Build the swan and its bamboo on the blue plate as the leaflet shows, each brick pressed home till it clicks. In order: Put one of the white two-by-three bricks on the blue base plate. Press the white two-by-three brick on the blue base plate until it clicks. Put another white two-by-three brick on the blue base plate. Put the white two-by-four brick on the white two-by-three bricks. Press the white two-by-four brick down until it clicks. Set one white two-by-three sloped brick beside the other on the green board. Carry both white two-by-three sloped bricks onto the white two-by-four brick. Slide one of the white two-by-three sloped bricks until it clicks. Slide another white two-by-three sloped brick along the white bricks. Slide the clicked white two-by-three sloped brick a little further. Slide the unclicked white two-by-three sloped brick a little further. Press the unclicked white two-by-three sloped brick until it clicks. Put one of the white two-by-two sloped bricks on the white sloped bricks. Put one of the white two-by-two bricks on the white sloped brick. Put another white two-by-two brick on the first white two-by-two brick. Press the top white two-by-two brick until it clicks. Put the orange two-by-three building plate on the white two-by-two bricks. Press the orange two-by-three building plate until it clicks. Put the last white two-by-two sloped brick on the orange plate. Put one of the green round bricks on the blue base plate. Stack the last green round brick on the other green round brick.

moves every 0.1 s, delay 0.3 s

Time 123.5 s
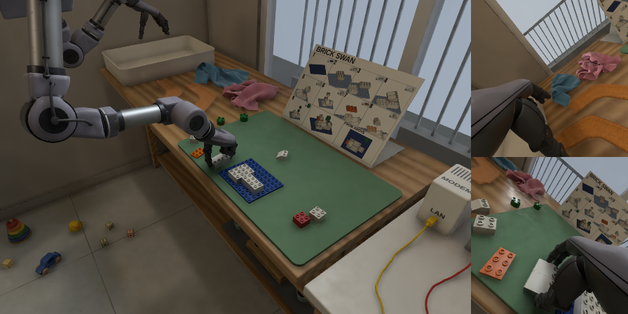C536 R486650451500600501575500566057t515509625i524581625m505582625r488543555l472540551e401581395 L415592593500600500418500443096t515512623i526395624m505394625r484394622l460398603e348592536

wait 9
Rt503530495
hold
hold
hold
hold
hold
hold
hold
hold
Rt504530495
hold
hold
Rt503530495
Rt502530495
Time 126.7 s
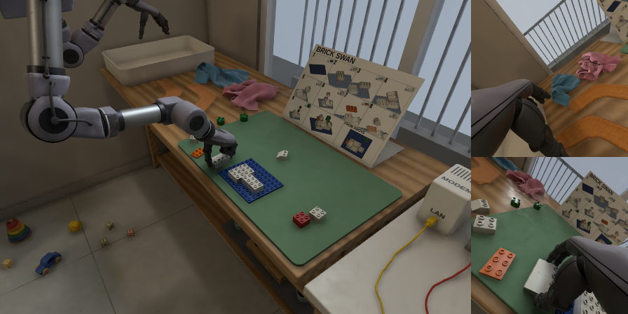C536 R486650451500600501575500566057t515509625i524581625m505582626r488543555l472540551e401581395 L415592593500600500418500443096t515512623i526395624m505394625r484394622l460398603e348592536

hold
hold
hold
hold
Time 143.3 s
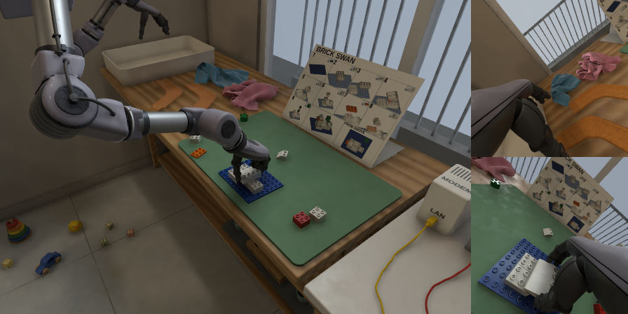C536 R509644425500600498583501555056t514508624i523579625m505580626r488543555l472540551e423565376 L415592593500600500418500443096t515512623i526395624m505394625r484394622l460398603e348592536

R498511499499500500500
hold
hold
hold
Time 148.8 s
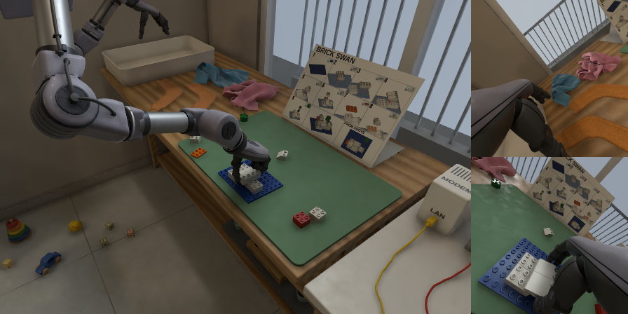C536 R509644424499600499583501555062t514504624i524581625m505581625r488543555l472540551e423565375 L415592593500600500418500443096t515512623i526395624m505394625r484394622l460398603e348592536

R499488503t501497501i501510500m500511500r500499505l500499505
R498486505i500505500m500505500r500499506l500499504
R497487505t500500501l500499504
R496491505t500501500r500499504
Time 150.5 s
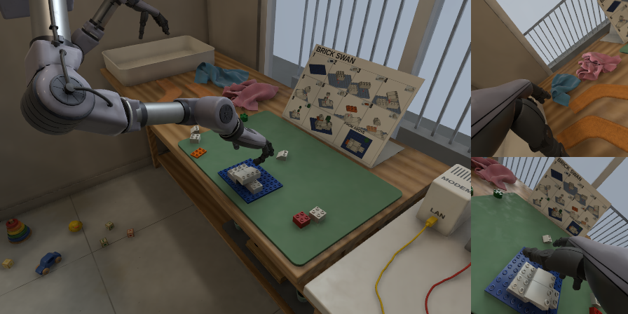C536 R507636427499600499583501555044t575582588i530638603m505644611r484607620l466577605e424559370 L415592593500600500418500443096t515512623i526395624m505394625r484394622l460398603e348592536

Rt495480511i494445530m500431520r505451522l504484511
Rt484467512i492423524m500400489r508409503l513440512
Rt472456504i493427507m500419459r507409464l516421482
Rt471461496i496455497m500459452r504445451l512440462
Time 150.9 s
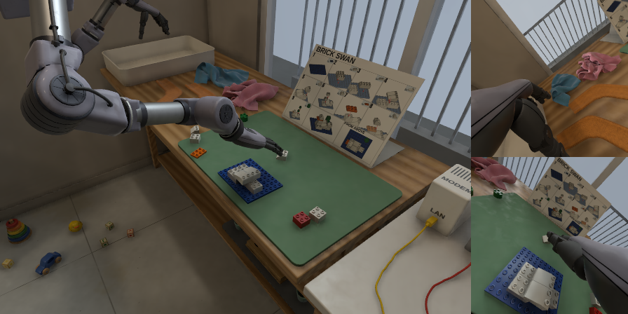C536 R507636427499600499583501555021t558599579i529630610m505640614r481639603l456620588e424559370 L415592593500600500418500443096t515512623i526395624m505394625r484394622l460398603e348592536

Rt478474493r501484466l505475461
Rt488486497i500498499
Rt492496495i500504502m500500497r500500494l500499494
R499503499t493496496m500500499r500501495
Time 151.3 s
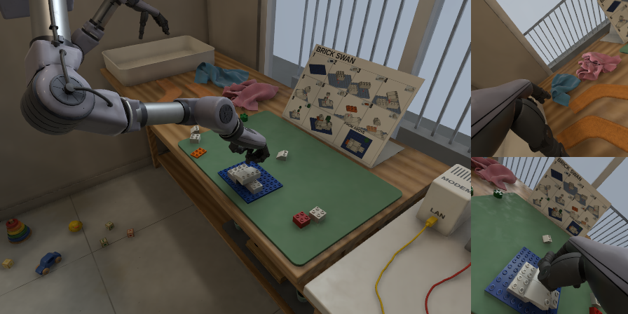C536 R507636427499600499583501555000t532553586i520544623m505544579r489540576l473539571e424559370 L415592593500600500418500443096t515512623i526395624m505394625r484394622l460398603e348592536

R497508497t493498495l500500499
R496511496501500499500t493498496i501509504
R496512496t493498495
R497510496t493498496
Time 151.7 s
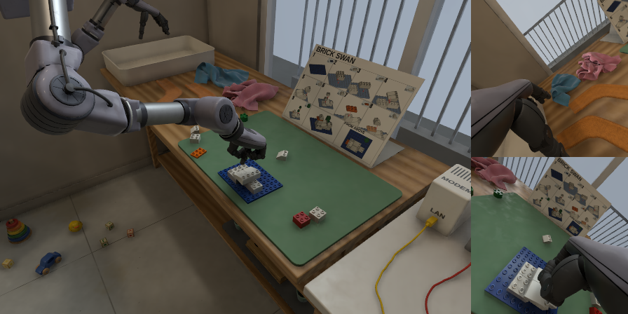C536 R507637427499600499583501555000t530548586i519534619m505544574r489540567l473537560e423560371 L415592593500600500418500443096t515512623i526395624m505394625r484394622l460398603e348592536

Ri501510505
R500501500t493497496
Rt493497495
Rt493497496
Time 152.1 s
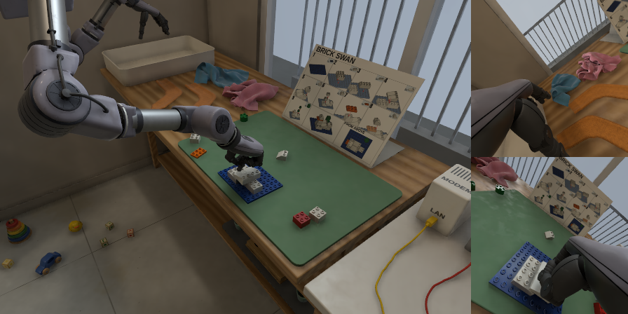C536 R505641425500600500583500555000t530548586i519532617m505544574r489540566l473538560e421562372 L415592593500600500418500443096t515512623i526395624m505394625r484394622l460398603e348592536

R500501500t493498495
R500502500t493497496
R500503500t493498495
R500503500t493497496
R500503500t493498495
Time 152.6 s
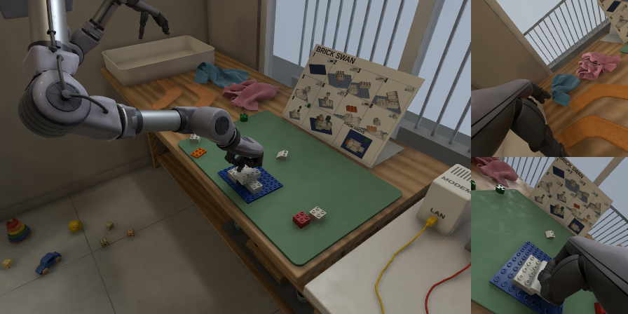C536 R505642426500600500583500556000t530548586i519532617m505544574r489540566l473538560e421563372 L415592593500600500418500443096t515512623i526395624m505394625r484394622l460398603e348592536

R501503500t493497496
R500503500t493498495i501511506
R500504500t493497496i501514507
R500504500i501517508
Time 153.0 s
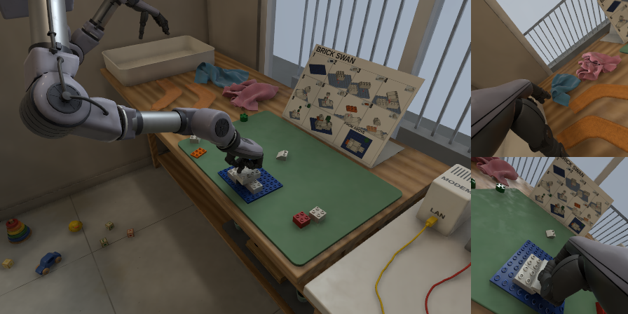C536 R505643426500600500583500556000t530548586i519531617m505544574r489540566l473538560e421564373 L415592593500600500418500443096t515512623i526395624m505394625r484394622l460398603e348592536

R500505500i502520509
R501506499t493498496i502520509
R500507498t493498497i502521509
R500508498t493498496i502524509
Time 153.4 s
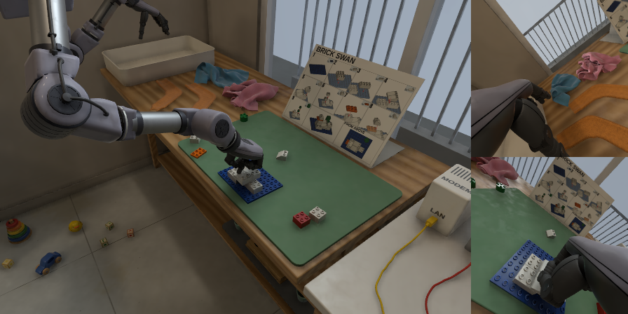C536 R505643426500600500583500556000t530546585i519533618m505544574r489540566l473538560e420564374 L415592593500600500418500443096t515512623i526395624m505394625r484394622l460398603e348592536

R498509497t493498496i502526511
R498510497i502529511
R498511497i503531512
R497511496i503533513
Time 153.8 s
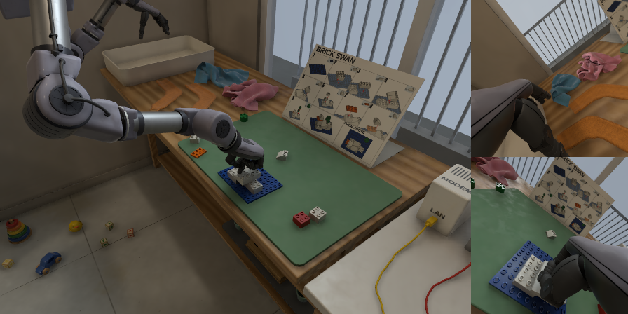C536 R506644426500600500583500556000t530546585i519531617m505544574r489540566l473538560e420565375 L415592593500600500418500443096t515512623i526395624m505394625r484394622l460398603e348592536

R496512495t493498496i503536514
R496513496t493498495i503538513
R496514495t493498496i503540514
R499501500t493498495i504543514
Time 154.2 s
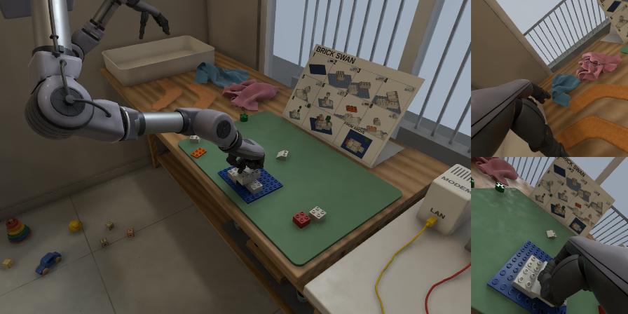C536 R506644427500600500583500556000t530547586i519530616m505544574r489540566l473538560e420566375 L415592593500600500418500443096t515512623i526395624m505394625r484394622l460398603e348592536

Rt493498496i504544514
R500503500t493498495i504541511
Rt493498496
Rt493498495i503537508
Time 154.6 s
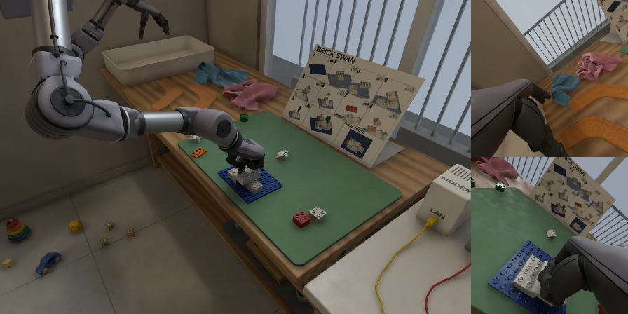C536 R506643427499600499583501555000t530548586i520538620m505544574r489540566l473538560e421565375 L415592593500600500418500443096t515512623i526395624m505394625r484394622l460398603e348592536

Rt493498496i503536507
R501504498
R501501498
R500498498i503535506
R502495500t493498496i503535505
